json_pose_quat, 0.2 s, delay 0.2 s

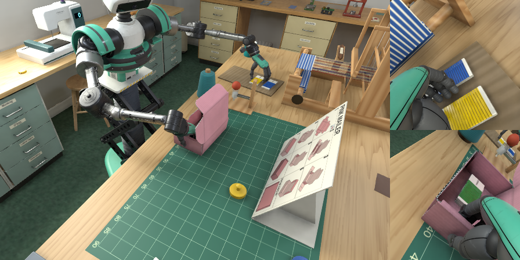R 558 -259 909, 0 0 -100, -11 99 0, 3, tips 16 50 123, 23 68 125, 4 67 125, -13 65 121, -28 88 110. L 601 441 907, 1 -6 -100, -100 9 -1, 60, tips 15 -9 125, 21 -84 126, 4 -84 125, -13 -84 121, -27 -87 109. Base. Camera 979 -888 1615, -39 66 -64, 85 53 3
{"right": {"position": [0.558, -0.259, 0.909], "rotation": [0.002, 0.054, -0.999, -0.001], "gripper": 0.003, "thumb": [0.016, 0.050, 0.123], "index": [0.023, 0.068, 0.125], "middle": [0.004, 0.067, 0.125], "ring": [-0.013, 0.065, 0.121], "little": [-0.028, 0.088, 0.110]}, "left": {"position": [0.601, 0.441, 0.907], "rotation": [0.019, 0.674, -0.738, 0.026], "gripper": 0.060, "thumb": [0.015, -0.009, 0.125], "index": [0.021, -0.084, 0.126], "middle": [0.004, -0.084, 0.125], "ring": [-0.013, -0.084, 0.121], "little": [-0.027, -0.087, 0.109]}, "base": [0.000, 0.000, 0.000]}

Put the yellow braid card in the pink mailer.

{"right": {"position": [0.557, -0.259, 0.909], "rotation": [0.003, 0.055, -0.998, -0.001], "gripper": 0.000, "thumb": [0.016, 0.084, 0.100], "index": [0.020, 0.044, 0.116], "middle": [0.004, 0.060, 0.122], "ring": [-0.012, 0.060, 0.120]}, "left": {"position": [0.601, 0.441, 0.903], "gripper": 0.061, "thumb": [0.015, -0.008, 0.125], "index": [0.021, -0.085, 0.125], "ring": [-0.013, -0.085, 0.121]}}
